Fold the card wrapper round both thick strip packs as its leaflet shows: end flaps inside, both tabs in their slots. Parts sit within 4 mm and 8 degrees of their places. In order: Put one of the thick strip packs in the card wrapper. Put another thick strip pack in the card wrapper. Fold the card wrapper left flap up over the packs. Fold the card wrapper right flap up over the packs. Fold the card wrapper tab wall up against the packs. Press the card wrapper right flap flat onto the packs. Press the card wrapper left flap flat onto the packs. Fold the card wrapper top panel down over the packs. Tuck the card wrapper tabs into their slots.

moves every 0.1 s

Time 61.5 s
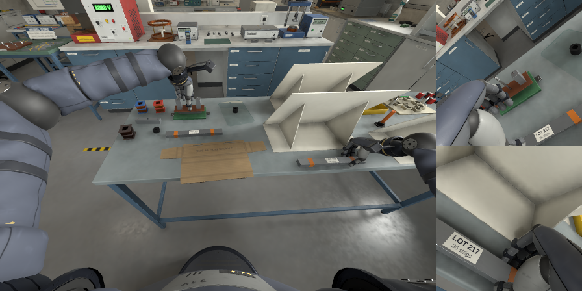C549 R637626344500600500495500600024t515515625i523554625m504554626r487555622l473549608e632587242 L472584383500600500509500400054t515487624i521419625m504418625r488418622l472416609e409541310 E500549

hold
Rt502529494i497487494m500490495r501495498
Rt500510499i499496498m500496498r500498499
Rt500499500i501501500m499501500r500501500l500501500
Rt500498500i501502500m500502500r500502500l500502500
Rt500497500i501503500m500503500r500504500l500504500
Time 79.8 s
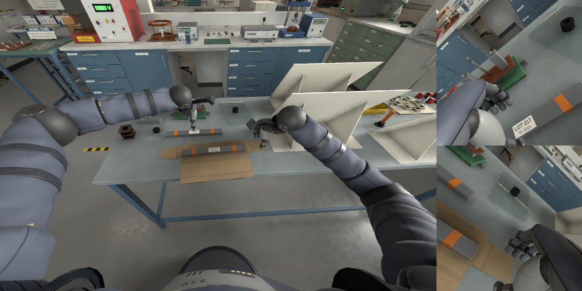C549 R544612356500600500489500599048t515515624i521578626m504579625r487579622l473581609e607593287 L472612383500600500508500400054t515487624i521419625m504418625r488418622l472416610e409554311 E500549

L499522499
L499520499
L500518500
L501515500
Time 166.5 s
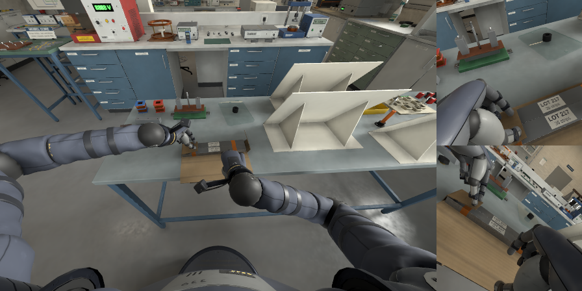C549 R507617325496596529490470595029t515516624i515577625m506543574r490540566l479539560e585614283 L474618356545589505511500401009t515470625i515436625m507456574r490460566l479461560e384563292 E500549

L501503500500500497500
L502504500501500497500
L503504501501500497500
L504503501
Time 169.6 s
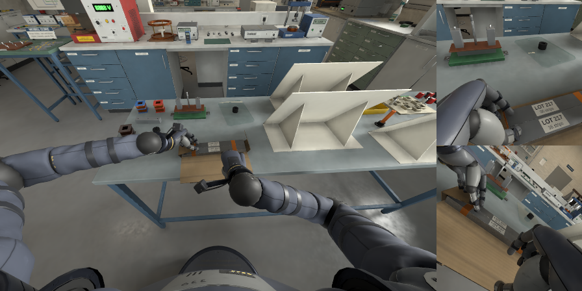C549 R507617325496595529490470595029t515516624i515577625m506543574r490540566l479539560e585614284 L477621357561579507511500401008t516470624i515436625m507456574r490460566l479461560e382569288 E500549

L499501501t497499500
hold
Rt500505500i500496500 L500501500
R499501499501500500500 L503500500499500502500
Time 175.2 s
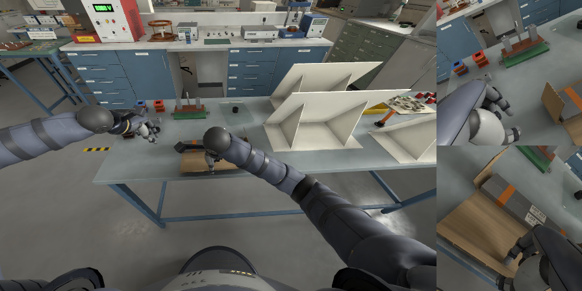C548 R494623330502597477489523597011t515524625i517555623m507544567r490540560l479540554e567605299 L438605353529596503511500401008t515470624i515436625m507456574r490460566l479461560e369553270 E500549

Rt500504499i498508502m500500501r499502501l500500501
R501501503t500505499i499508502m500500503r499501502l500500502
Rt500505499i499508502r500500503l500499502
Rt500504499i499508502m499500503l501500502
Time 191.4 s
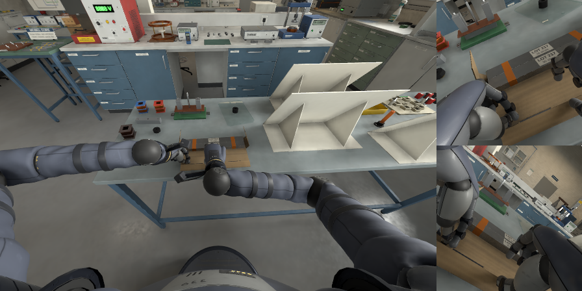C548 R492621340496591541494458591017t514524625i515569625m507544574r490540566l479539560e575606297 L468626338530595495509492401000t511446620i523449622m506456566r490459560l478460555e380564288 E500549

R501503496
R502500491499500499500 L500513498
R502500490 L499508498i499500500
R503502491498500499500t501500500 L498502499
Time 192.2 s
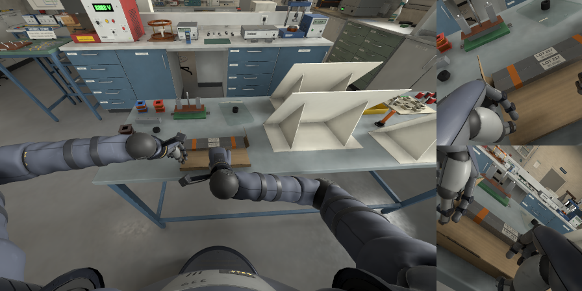C549 R497621334496594533493467594018t515523624i515569625m507544574r490540566l479539560e579606295 L465621338530595493509490401000t510460625i523449622m506456568r490459560l478460555e379561286 E500549

R517502502494499503500 L492486506501500502500t505477489i502521491m500500499r499500500l500500499
R519502501492499504500 L491485507502501503500t506473486i501523489m500500497r500499498l500499498
R522502501492499504500 L489487507502501503500t504484492i502514493
R523502501492499504500 L487490506502500503500t503512506i501485506m500501507r500501506l501501506
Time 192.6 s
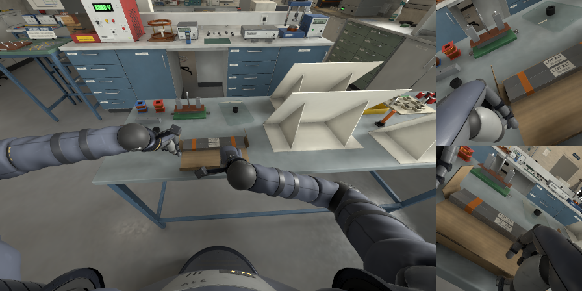C549 R506622334490597522493477597017t515524624i515569625m507544574r490540566l479539560e589604292 L460615341526596495508493401000t508448619i519461619m506456566r490458559l478459553e377557284 E500549

R522503501492499504500 L487492506502501504500t503512506i501485507m500501508
R521503500492499503500e525491491 L487494505502501504500t503510505
R518502500493499503500e521490493 L489496505502501503500i501491504
R514500501495499503500 L491497504502501503500i501497501
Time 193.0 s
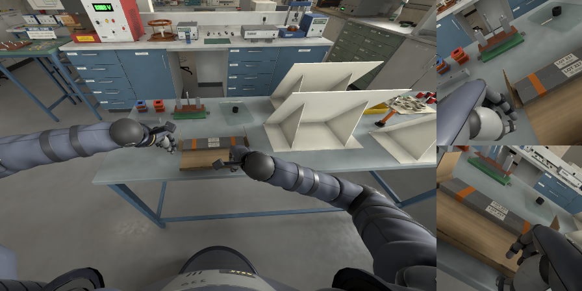C549 R514623333485598511493488599017t515524624i515569625m507544574r490540566l479539560e600601287 L455612344521598498507496400000t511459625i520447625m506457574r490459566l479461560e375556281 E500549

R508500500497500501500 L494499502t502500500i500501500
Li499501500
R500500500500500500500 Lt502499500i498501500
Lt502493498i499502499
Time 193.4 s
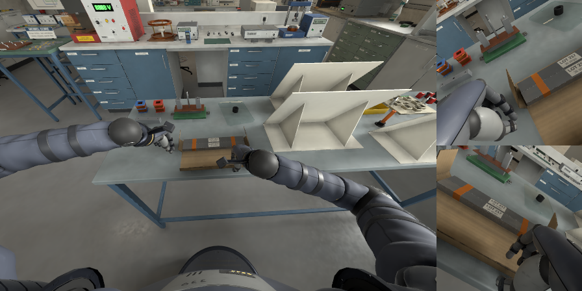C549 R516623333484598509493489599017t515524624i515569625m507544574r490540566l479539560e602600286 L454612344520598499507497400000t512459625i519447625m506457574r490459566l479461560e375555281 E500549

R500501500 Lt503481493i501514493m500500497r500500498l500500498
Lt504471486i504524486r500500497l500500497
Lt503480491i501517491m500500497l501500497
Lt504495498i500503498m500500497r500500497l501499497
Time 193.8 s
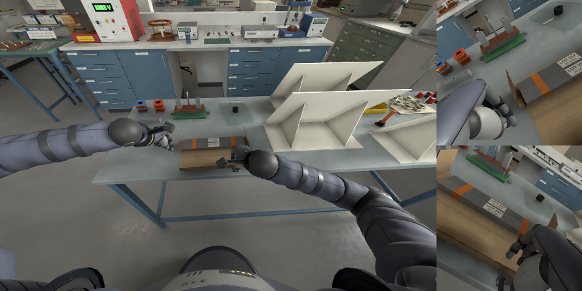C549 R516623333484598509493489599017t515524624i515569625m507544574r490540566l479539560e602600286 L454612344520598499507497400000t508447620i518457620m506456571r490459563l479461557e375555281 E500549

R500501500 Lt505506503i501491505m500500497r500500497
Lm500500497l500500498
Lm500500497r500499497l500500498
Lt503504501i500495502m500501497r500499498
Lt501505501i501493502m500501499r500499499
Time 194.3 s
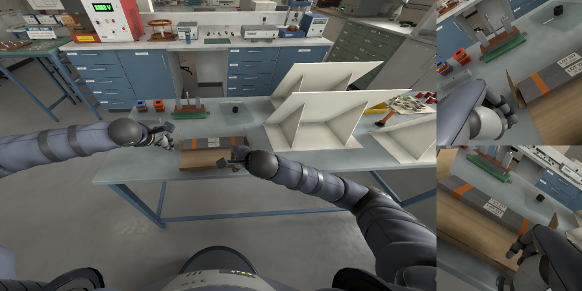C549 R516623333484598509493489599017t515524624i515569625m507544574r490540566l479539560e602600286 L454612344520598499507497400000t509450622i520453623m506455568r490459559l479460554e375555281 E500549

Lt499517504i501481505m500504508r500501502l500500501
Lt499529506i503461506m499491538r500503527l503506511
Lt501551502i503457502m498462554r497479556l501498538
Lt504541499i502465497m498444546r497440558l496467552
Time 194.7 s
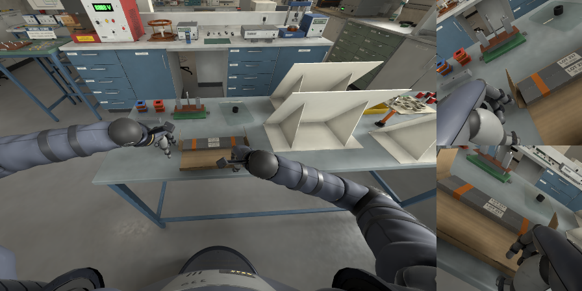C549 R516623333484598509493489599017t515524624i515569625m507544574r490540566l479539560e602600286 L454612344520598499507497400032t508479627i522417629m505449605r490462588l479467568e375555281 E500549

Lt505533496m499448520r496437535l490433536
Lt504517496i500487496r500458508l494444513
Lm500486499r501485498l495467495
Lt501503499i499494498r501491498l500488495
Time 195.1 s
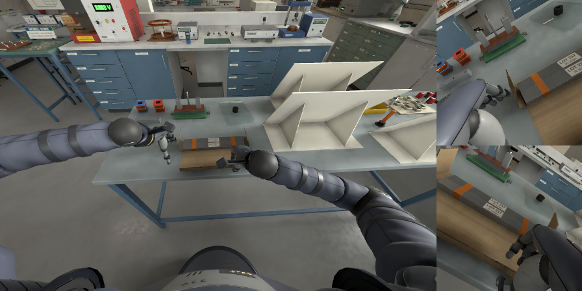C549 R516623333484598509493489599017t515524624i515569625m507544574r490540566l479539560e602600286 L454612344520598499507497400096t513512623i523399626m504397625r487399623l472402605e375555281 E500549

hold
Lt501500500
Lr500499500
Li499499500
Rt500504500i500497500
Rt500505500i500496500 L500499500501500500500
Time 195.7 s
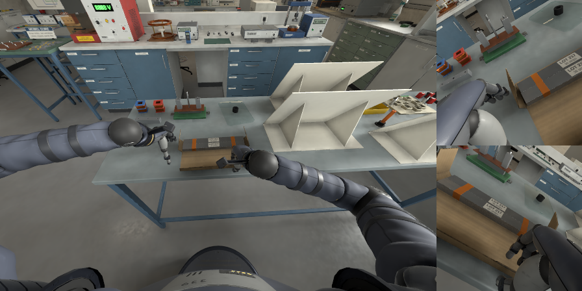C549 R516623333484598509493489599016t515525624i515569625m507544574r490540566l479539560e602600286 L454612344520598499507497400096t514513623i521395624m504394625r488393622l472396602e375555281 E500549

R499500499499500500500t500505500i500496500 L500497501t501500500
R499501499t500505500i500496500 L500495501501499500500
R500501499499500500500t500504500i500496500 L501494500502499500500
R501501499t500504500i500496500 L501495500
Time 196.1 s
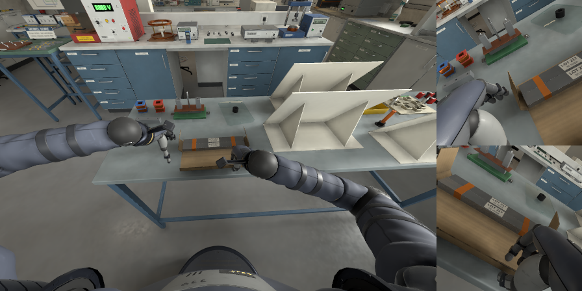C549 R515623333484598508493491599007t515531625i515564625m507544574r490540566l479539560e602600286 L454610344520598501508499400096t515513623i521394624m504394625r488393622l472396602e375555281 E500549

R501501499t500505500i500495500 L500496500501500500500
Rt500505500i501495500 L500497500
Rt500505500i501495500
Rt500505500i501495500 L500500500
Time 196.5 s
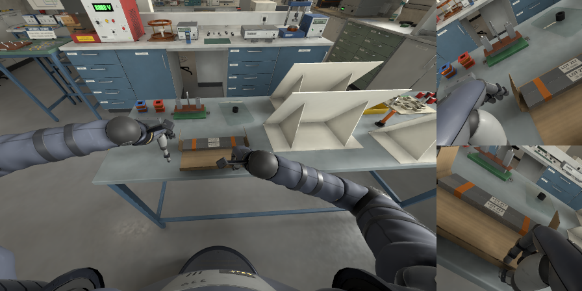C549 R516624333484598508493491599000t515537625i516558625m507544574r490540566l479539560e602600286 L454609345520598502508500400096t515513623i521394624m504394625r488393622l472396602e375555281 E500549

Rt499505500i500495500
Rt499505500i500495500
Rt500502499
Rt501507498i501495498m500500499l500500499
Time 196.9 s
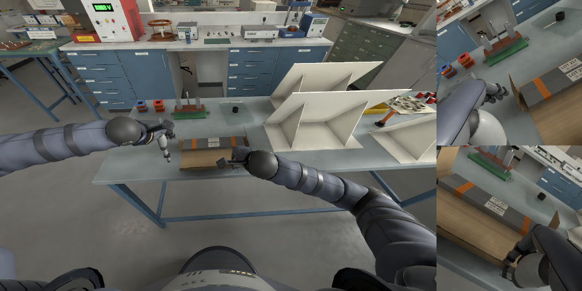C549 R516624333484598508493491599000t515540625i516554626m507544574r490540566l479539560e602600286 L454609345520598502508500400096t515513623i521394624m504394625r488393622l472396602e375555281 E500549

Rt501513495i502489495m500500497r500500498l500500497
Rt502519492i503484492r500500497l501500497
Ri503485493m500500497r500500497
Ri503484493m500500497r500500497l501501498
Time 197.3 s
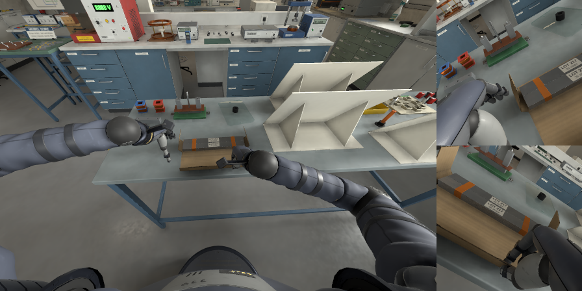C549 R516624333484598508493491599000t515541624i516553625m507544572r490540563l479539557e602600286 L454609345520598502508500400096t515513623i521394624m504394625r488393622l472396602e375555281 E500549

Rt501517493m500500497r500500497l500500498
Rt501517494m500500497l500500498
R500499501m500500497r500500497l500500498
hold
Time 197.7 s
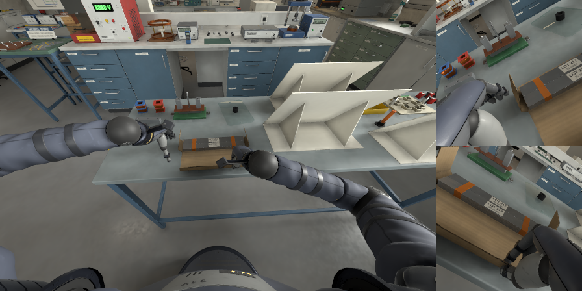C549 R516623333484598508493491599000t515541624i517553625m507544567r490540559l479540554e602600286 L454609345520598502508500400096t515513623i521394624m504394625r488393622l472396602e375555281 E500549

Rm500500497r500501497l500501498
hold
hold
Rm500501498r499501499l500501498
hold
hold
Rr500502499
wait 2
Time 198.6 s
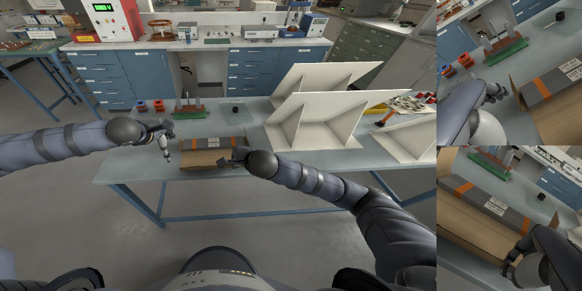C549 R516623333484598508493491599000t515541624i517553625m507545563r490542556l478541551e602600286 L454609345520598502508500400096t515513623i521394624m504394625r488393622l472396602e375555281 E500549

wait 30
R500500500499500500500
R500498501497500500500
R500496503494500501500
R500493504492500501500
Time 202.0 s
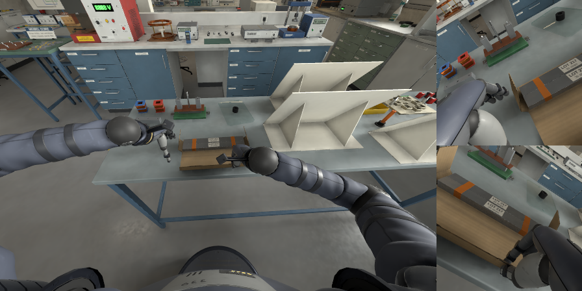C549 R516623333484599503493496600000t515542624i517553625m507545563r490543556l478541551e601600287 L454609345520598502508500400096t515513623i521394624m504394625r488393622l472396602e375555281 E500549

R500491505491500501500
R500490506490500501500
R500490506488500501500
R500490507487500501500
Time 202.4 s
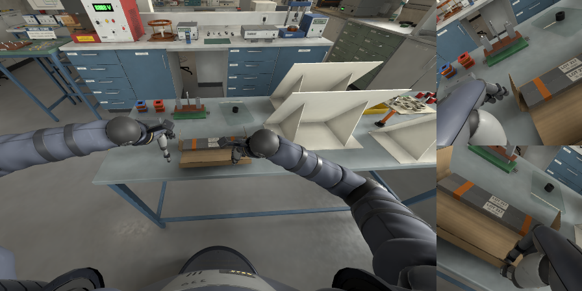C549 R516618335482598488493511599000t515542624i517553625m507545563r490543556l478541551e599597292 L454609345520598502508500400096t515513623i521394624m504394625r488393622l472396602e375555281 E500549

R500490508487500501500
R500489509487501501500
R500489510487501502500
R500491510487500502500
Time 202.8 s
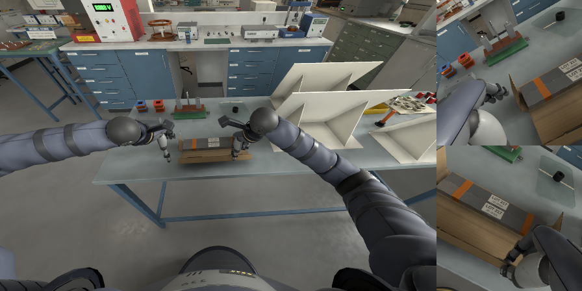C549 R515614338480593468493531595000t515542624i517553625m507545563r490543556l478541551e594593297 L454609345520598502508500400096t515513623i521394624m504394625r488393622l472396602e375555281 E500549

R500491510487501501500
R500492510488501501500
R500493510489501501500e491489511
R499494510489501501500e494485511
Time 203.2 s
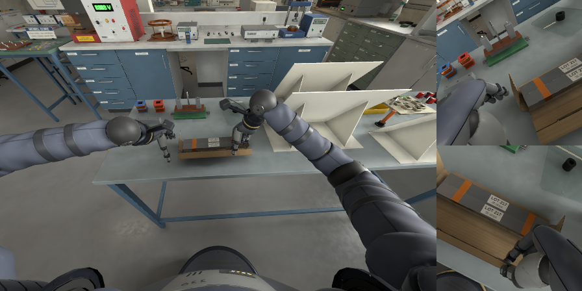C549 R515610341478586453493547588000t515542624i517553625m507545563r490543556l478541551e590589302 L454609345520598502508500400096t515513623i521394624m504394625r488393622l472396602e375555281 E500549

R499494510490501501500e496483510
R500495508492501501500e495488508
R500497506494501501500e495494505
R500498504497500500500
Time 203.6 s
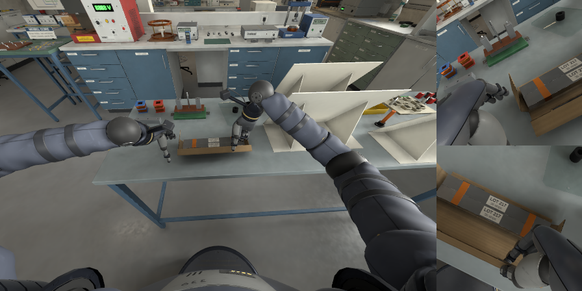C549 R515608344476577441494559580000t515542624i517553625m507545563r490543556l478541551e588585306 L454610345520598502508500400096t515513623i521394624m504394625r488393622l472396602e375555281 E500549

R500499502499500500500
hold
hold
hold
hold
hold
Rt503517493
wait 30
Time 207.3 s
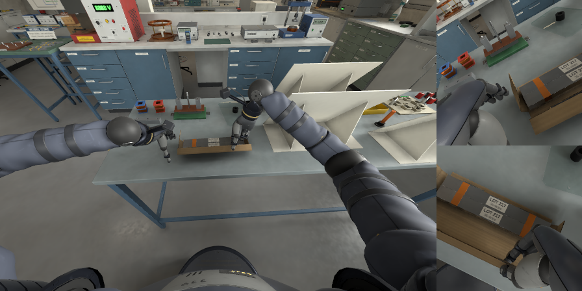C549 R515608344476577440494560580000t515542624i517553625m507545563r490543556l478541551e587584306 L454610345520598502508500400096t515513623i521394624m504394625r488393622l472396602e375555281 E500549

L503501501
L506501501
L507501502
L508501502
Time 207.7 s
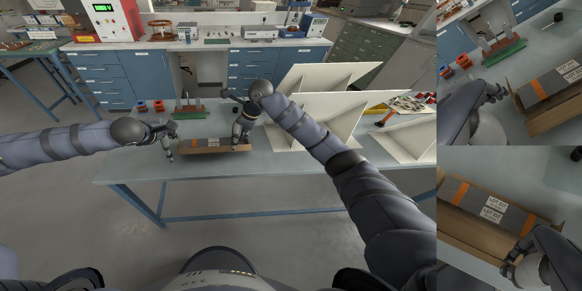C549 R515608344476577440494560580000t515542624i517553625m507545563r490543556l478541551e587584306 L456610345520598502508500400096t515513623i521394624m504394625r488393622l472396602e376555283 E500549

L510501501
L511501501
L513501501
L513502501
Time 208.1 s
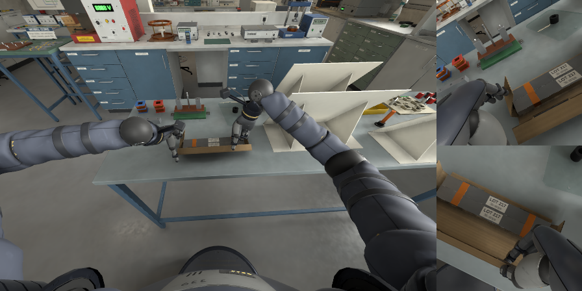C549 R515608344476577440494560580000t515542624i517553625m507545563r490543556l478541551e587584306 L462611346520598502508500400096t515513623i521394624m504394625r488393622l472396602e379556287 E500549

L513504501
L513505501
L512506501e510499511
L511507501e510501510
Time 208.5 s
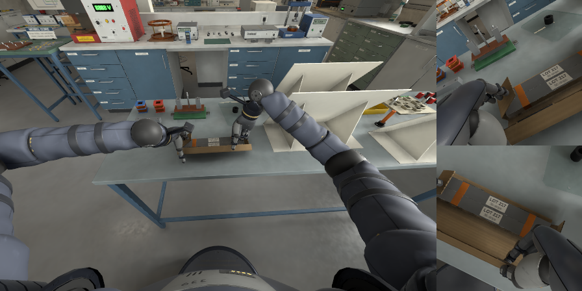C549 R515608344476577440494560580000t515542624i517553625m507545563r490543556l478541551e587584306 L467613346520598502508500400096t515513623i521394624m504394625r488393622l472396602e383556292 E500549

L509508501e507505507
L507510501e506504506
L504509502e506503505
L503508503e505503504
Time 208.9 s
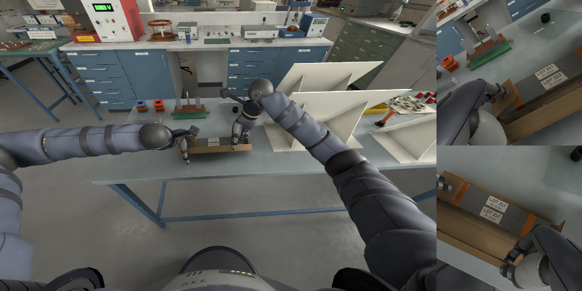C549 R515608344476577440494560580000t515542624i517553625m507545563r490543556l478541551e587584306 L470616347520598502508500400096t515513623i521394624m504394625r488393622l472396602e386558294 E500549

L503507503e502505502
L501505504
L500503503
hold
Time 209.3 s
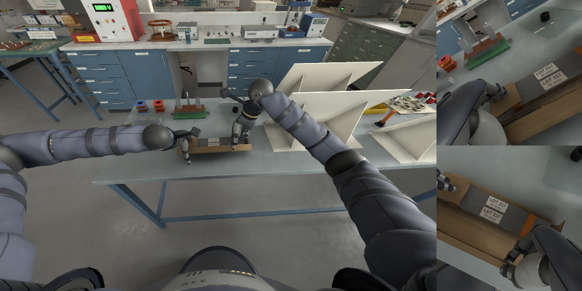C549 R515608344476577440494560580000t515542624i517553625m507545563r490543556l478541551e587584306 L471618348520598502508500400096t515513623i521394624m504394625r488393622l472396602e387559295 E500549

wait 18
Rt501517493
hold
hold
hold
hold
hold
hold
hold
hold
hold
hold
Lm499500500
hold
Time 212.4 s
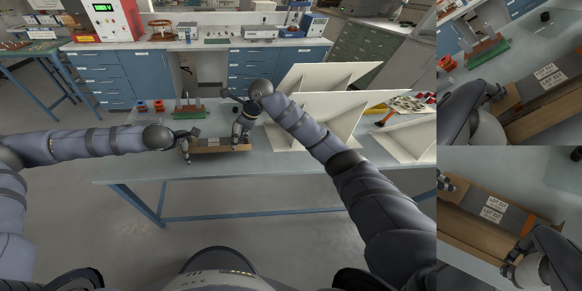C549 R515608344476577440494560580000t515542624i517553625m507545563r490543556l478541551e587584306 L471618348520598502508500400096t515513623i521394624m504394625r488393622l472396602e387559295 E500549

Rt501512496i502488496
Rt500503499i500497499 L499501503
Rt500499500i500501500 L499501504
Rt500498500i500502500 L500501503
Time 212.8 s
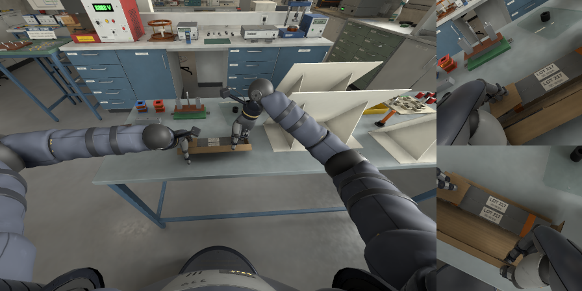C549 R515608344476577440494560580000t515541625i516554626m507545563r490543556l478541551e587584306 L470618349520598502508500400096t515513622i521394624m503394625r488393622l472396602e387559295 E500549

Rt500497500i500503500 L500500502t500498501
Rt500495500i499504500m500500501 Lm501500500
Rt500487500i499512500m500501504r500499502l500499501
Ri499510500m500500505r500498506l500498505 Lt500495502
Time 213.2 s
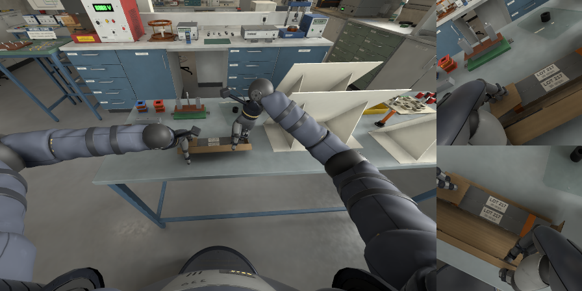C549 R515607345476577440494560580003t515534625i516559625m507545564r490543556l478541551e587584306 L470618349520598502508500400096t515515622i521394624m504394625r488393622l472396602e387559296 E500549

Rm500498507r500499505l500499504 Lt500494502
Rm500499504r500499503l501499506
Ri500501500r500498503 L500502502500500501500t500493502
Rm499500502r500498504l501499504
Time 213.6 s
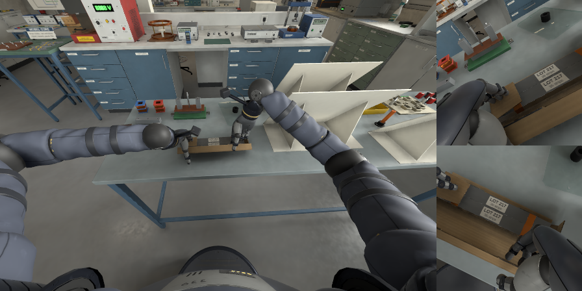C549 R515607345476577440494560580014t515526625i515567625m507544570r490540562l479539557e587584306 L470618349519598502508501400096t515513623i521394624m504394625r488393622l472396602e387559296 E500549

Rr500499503l500500502 Lt500494502
Rm500500502
Rm500500502r500501501
R500501501m500500502r500501501
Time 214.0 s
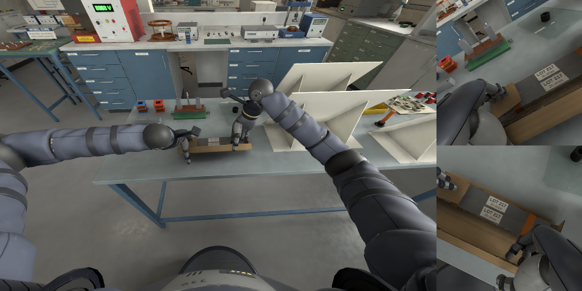C548 R515607345476577440494560580014t515526625i515567626m506544573r490539565l478539559e587584306 L470618349519598502507501400096t515513623i521394624m504393625r488393622l472396602e387559296 E500549

R500502502
hold
Lm500501500
Lt500494502
hold
